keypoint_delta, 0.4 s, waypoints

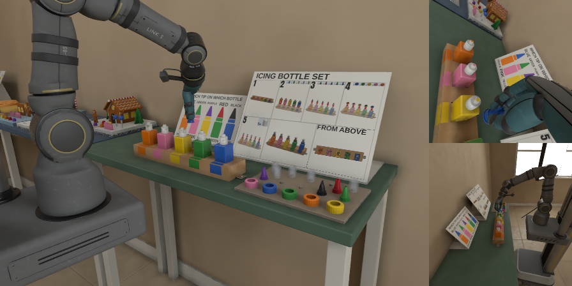R -79 174 908, 0 100 0, -11 0 99, 6, tips 13 30 104, 20 48 105, 5 49 105. Base. Camera 329, -1 28 96, 100 4 0

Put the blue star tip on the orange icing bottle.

R407500573503500507495500493t500503499i499498500m500498499 B500500500
